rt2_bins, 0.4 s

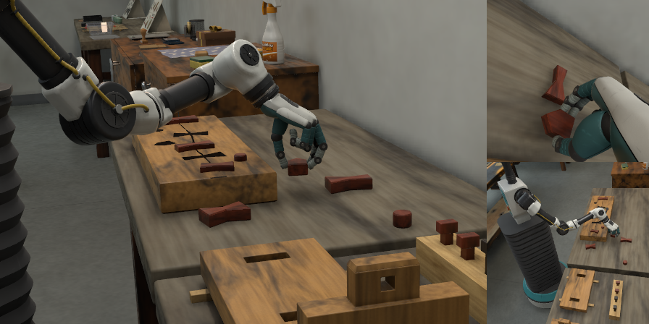R 548 -440 67, 0 -1 -100, 50 -87 1, 34, tips 15 21 125, 23 70 125, 6 70 125, -10 40 59, -21 40 53. Base. Camera -753 -1164 443, 81 53 -24, 54 -84 -5

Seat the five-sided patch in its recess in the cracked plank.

0 134 175 162 128 128 196 203 128 128 128 128 127 128 128 128 128 128 129 127 128 128 128 128 128 128
